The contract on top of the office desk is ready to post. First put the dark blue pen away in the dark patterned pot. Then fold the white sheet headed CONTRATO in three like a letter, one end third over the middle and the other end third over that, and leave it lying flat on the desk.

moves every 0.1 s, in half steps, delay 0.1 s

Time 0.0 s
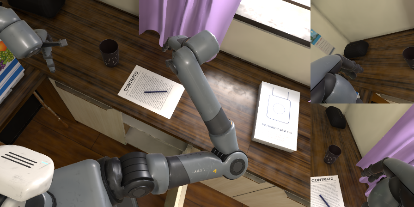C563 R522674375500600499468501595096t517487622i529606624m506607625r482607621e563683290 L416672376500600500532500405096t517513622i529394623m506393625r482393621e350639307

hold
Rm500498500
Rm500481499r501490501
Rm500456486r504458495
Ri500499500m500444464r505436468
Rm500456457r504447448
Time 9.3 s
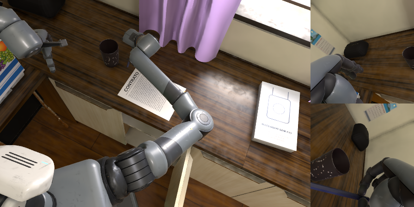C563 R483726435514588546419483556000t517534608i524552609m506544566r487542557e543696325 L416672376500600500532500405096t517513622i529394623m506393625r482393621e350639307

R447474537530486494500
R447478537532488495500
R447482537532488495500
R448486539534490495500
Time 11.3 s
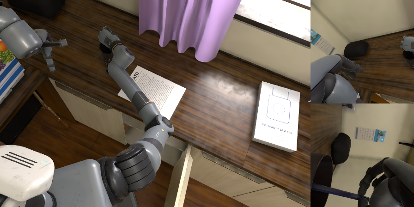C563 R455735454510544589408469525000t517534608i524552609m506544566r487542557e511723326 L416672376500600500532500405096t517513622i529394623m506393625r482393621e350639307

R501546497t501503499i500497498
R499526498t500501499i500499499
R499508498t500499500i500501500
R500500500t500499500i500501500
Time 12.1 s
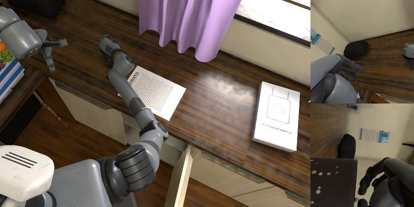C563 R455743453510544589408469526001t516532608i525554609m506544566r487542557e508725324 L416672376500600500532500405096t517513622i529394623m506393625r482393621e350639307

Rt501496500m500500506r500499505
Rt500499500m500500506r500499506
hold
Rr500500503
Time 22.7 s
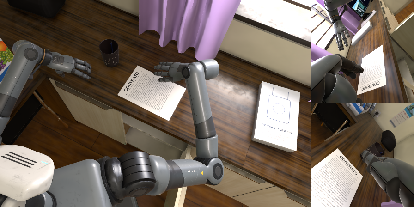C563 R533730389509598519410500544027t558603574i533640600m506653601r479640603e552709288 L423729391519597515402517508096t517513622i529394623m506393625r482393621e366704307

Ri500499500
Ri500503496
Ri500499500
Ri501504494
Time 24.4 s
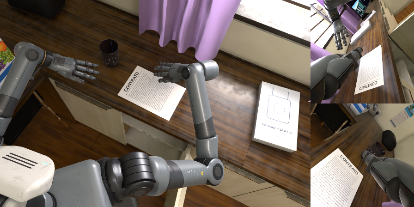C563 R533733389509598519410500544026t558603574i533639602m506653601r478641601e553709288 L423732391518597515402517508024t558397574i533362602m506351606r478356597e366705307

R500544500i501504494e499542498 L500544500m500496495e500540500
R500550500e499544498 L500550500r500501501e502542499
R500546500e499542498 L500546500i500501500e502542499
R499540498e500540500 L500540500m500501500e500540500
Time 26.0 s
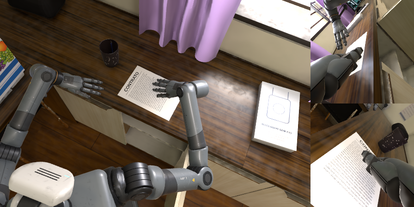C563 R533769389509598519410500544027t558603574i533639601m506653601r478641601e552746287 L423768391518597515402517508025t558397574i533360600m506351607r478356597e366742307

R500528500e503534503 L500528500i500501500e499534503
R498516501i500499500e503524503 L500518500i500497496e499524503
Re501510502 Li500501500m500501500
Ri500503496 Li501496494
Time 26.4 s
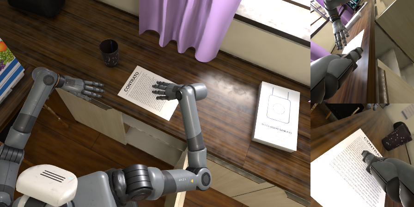C563 R533773389509598519410500544026t558603574i533638603m506653601r478641601e553751288 L423772391518597514402517508024t558397574i533361601m506351606r478356597e366747307

Lm500497495
hold
hold
R494512500491500503500 L500500500
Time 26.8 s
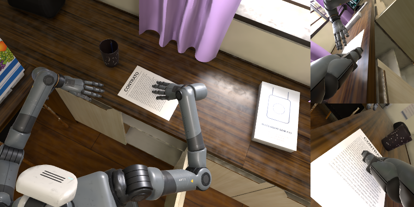C563 R533773389509598519410500544027t558603574i533640600m506653601r478641601e553751288 L423772391518597515402517508025t558397574i533360600m506351606r478356597e366747307

R488524502482500508500i500499500 Li500501500
R487528505478500510500i500503496r500499500 Li500497496
R486528503478500510500r500503496 Lm500501500
R490526501486500507500 Lm500497496
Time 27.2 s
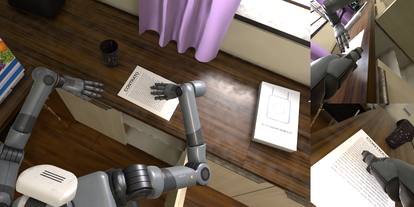C563 R530779389502600503410500544027t558603574i533639601m506653601r479639603e552750294 L423772391518597515402517508025t558397574i533361601m506351606r478356597e366747307

R496524499
R499524498
R502522499i500499500 Li500501500
R500514500i500503496 Li500497496
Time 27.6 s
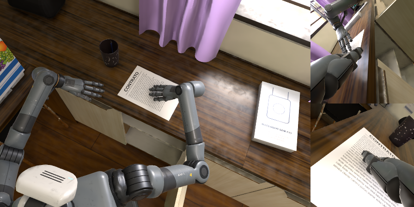C563 R529783389500600502410499544028t558603574i533641599m506654600r478642600e551751294 L423772391518597515402517508025t558397574i533360601m506351606r478356597e366747307

R500512500i500500499m500499502r500500499
Ri500500499r500500499
Ri500500498r500500498
R499510496i500501497m500498503r500504493 Li500501500
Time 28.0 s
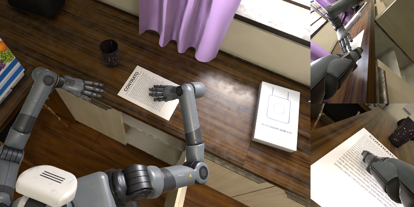C563 R529783389499600503410498544028t558603574i533641599m506654600r478642601e551751294 L423772391518597515402517508025t558397574i533360600m506350606r478356597e366747307

R492510484i500501497r500501497
R483508468i500501496m500499500r499504492
R474506454i500501495m500498503r500501497 Li501495494
R468506445498496494500i501503492m500497504r500502496
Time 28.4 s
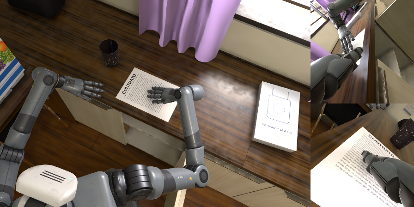C563 R526784385499600503411498545029t558603574i533642597m506655599r478644597e551752290 L422772391518597515402517508023t558397574i533363604m506350606r478356597e366747307

R467506441i500502497m500496504r500501500
R468506443i500503499m500497504r500500501
R472506450i500499504m500497503
R477506459497496497500i500499503m500495505
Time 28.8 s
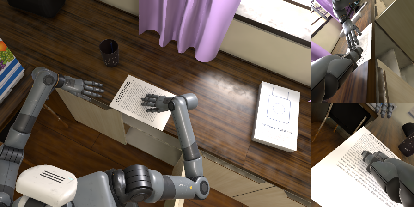C563 R519784373500600503410498543032t558603574i534645593m506657597r478645596e551754279 L423772391518597515402517508025t558397574i533360600m506350606r478356597e366747307

R487504475i500498503m500494506 Li500501500
Rm500493507 Li500497496
Ri500499501m500493506
Rm500494504 Lm500501500
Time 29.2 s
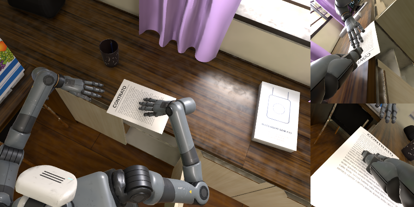C563 R517784369499600504410498543030t558603574i533643596m506655600r478644597e550755275 L423772391518597515402517508024t558397574i533361602m506350606r478356597e366747307

Rm500495504 Lm500497496
R502510499496500495500m500495504 Li500501500m500496495
R501514497m500494505 Li500497496
R500514494496504495500
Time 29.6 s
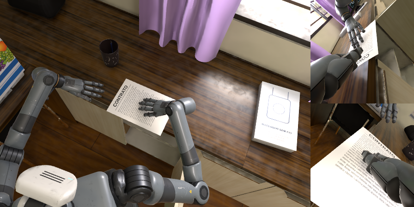C563 R517784369499600503410498543030t558603574i533644595m506655596r478644597e550755274 L423772391518597515402517508024t558397574i533362602m506350606r478356597e366747307

R498512488496510495500i500498502m500493507
R499510484496512495500i500498503m500493509
R499510485496510493500m500492509r500499501 Lm500501500
R501508491i500497504m500492510 Li500501500m500497496
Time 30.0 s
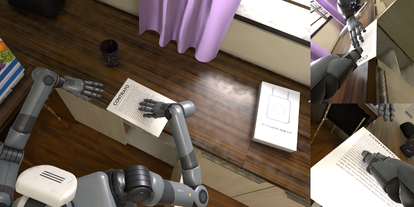C563 R516785367498600503413497549031t558603574i534644594m506655596r478645596e549756271 L422772391518597515402517508025t558397574i533360600m506350606r478356597e366747307

R502510495m500492510r500499502 Li500497496
Rm500491511 Li500501500
Ri500496504 Li501496494
Rm500491511
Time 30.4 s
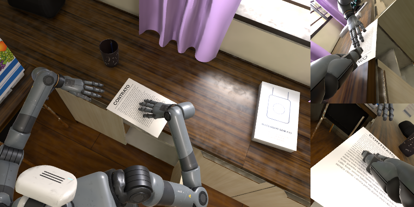C563 R516784366498600504413497550030t558603574i533644595m506655597r478644597e549756270 L422772391518597515402517508024t558397574i533362603m506350606r478356597e366747307

Ri500496504
R501508497m500490511r500499500 L499502498497502499500m500501500
R501490497m500490511r500500499 L494512477491502499500m500497496
R507470496m500490512 L487520456484500497500i500501500m500496495
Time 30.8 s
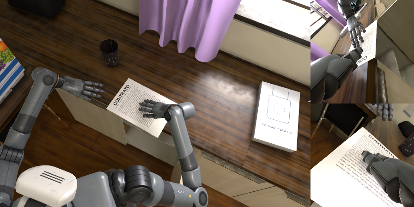C563 R516784366498600504413497550029t558603574i533642597m506654599r478643598e549756269 L422773390519597513402518509024t558397574i533360600m506352607r478356597e366747307

R529476486499496496500i500501500m500490511r500501499 L482524443480500496500i500497496
R554494477503494501500i500502498m500498502 L485524444480500496500
R565504473504492505500i500502498m500504496 L488528460484500497500m500501500
R561506475504492507500m500506494 L493530479489500499500m500497496
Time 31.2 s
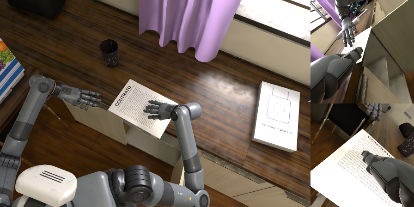C563 R525780362497600505411495546024t558603574i533641599m506646609r478644597e550755266 L419779377521598499402521506025t558397574i533360600m506351606r478356597e361754300

R543516483504494505500i500499500m500507493 L494534487492500501500
R522526490m500504495 L494534489492500501500i500501500
R511528494500500500500i500503496 L501534491i500497496
R507526496 L508534493
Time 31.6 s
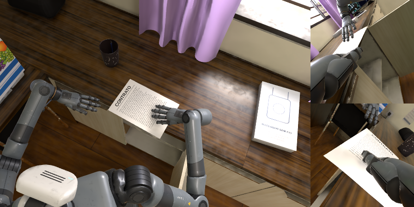C563 R532784359494600507410492544027t558603574i533640600m506653601r478644597e548756262 L418786374521598494402521504024t558397574i533362602m506350606r478356597e362756298

R505520496i500503496 L509536495m500501500
R501514497497500499500i500501498 L509534497m500497496
Ri500500498m500497504 L506522498i500501500
Ri500500498m500496505 Li500497496
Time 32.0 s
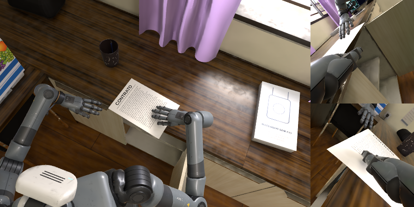C563 R532786359491599508411489544030t558603574i533644596m506656598r478644597e547756262 L420793373520598494402521505025t558397574i533360600m506351607r478356597e363758297

Ri500500498m500495506 Li500501500
Ri500500497 Li501496494
R500508500m500494507 L502500499
R503508501498496494500i500500497m500493508 L514500493
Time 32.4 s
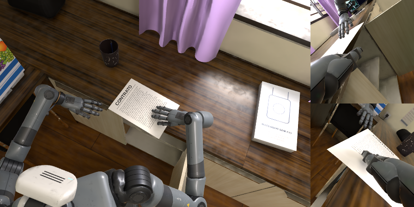C563 R532786359492599508411489544031t558603574i534644595m506656598r478644597e547756262 L420793373520598494402521504024t558397574i533362602m506351606r478356597e363758297

R504506505498492494500i500499500 L528500488
R504506507496490493500i500499502m500492510 L533500485
R504506507496490495500i500498504m500491510 L535500484
Rm500490511 L535500484i500501500
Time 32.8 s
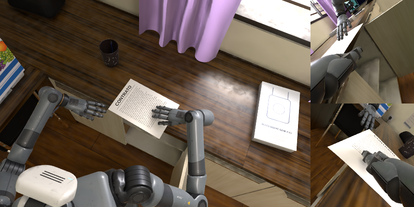C563 R533786360491599508408489538030t558603574i533643595m506656598r478644597e548756265 L426793370520598494402521504025t558397574i533360600m506351606r478356597e364760295

Ri500498503m500490511 L535500484i500497496
Ri500499502m500489511 L535500484e497504497
Ri500500501m500489512 L533500485e487496500
Ri500500501 L518500492e490494501
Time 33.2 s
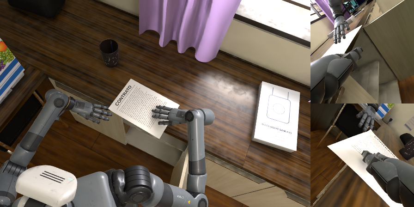C563 R533786360491599508408488538030t558603574i533643596m506655599r478644597e548756265 L433793366520598494402520504025t558397574i533360601m506351606r478356597e365762294

Rm500488512 Li500501500e496498499
Ri500499501m500488512 Li500497496
Rm500487513 L500502500
Ri500499501
Rm500487513
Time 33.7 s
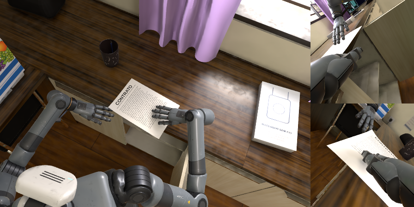C563 R533786360491599508408488538029t558603574i533643596m506654599r478644597e548756265 L434793365520598494402521504025t558397574i533360600m506351606r478356597e363761294

hold
Rm500486514 Li500501500
L503502501i500497496
Li500501500
R502510499m500486514 Li501496494
Rm500485514
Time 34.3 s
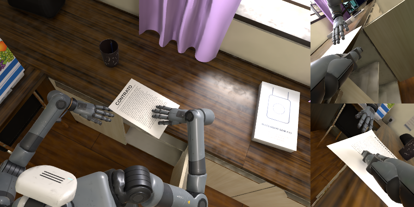C563 R533786360491599508408488538029t558603574i533643597m506654600r478644597e548756265 L435793365520598494402521504024t558397574i533362602m506351606r478356597e364761294

Rm500485515 L501492504
R502514499 L503478509
R504516499m500485515 L507468514
L512466521
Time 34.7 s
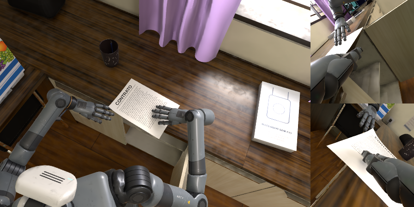C563 R533786360490599509408487538029t558603574i533643596m506654600r478644597e548756265 L435789367520598494402521505025t558397574i533360600m506351606r478356597e364759296

L516472535i500501500e510468535
L523480549502502499500i500497496e509450545
L529490560506502498500e515440550
L532496567507500496500e533448546
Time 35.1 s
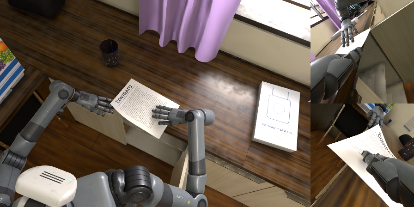C563 R533786361490599509408487538029t558603574i533643596m506654600r478644597e548756265 L440784377521598495402521506025t558397574i533361601m506350606r478356597e367749306

L533500571509498495500e550456542
Rm500484515 L536504568511500494500
L535502560509500495500i500501500
Rm500483515 L531500548507500496500i500497496
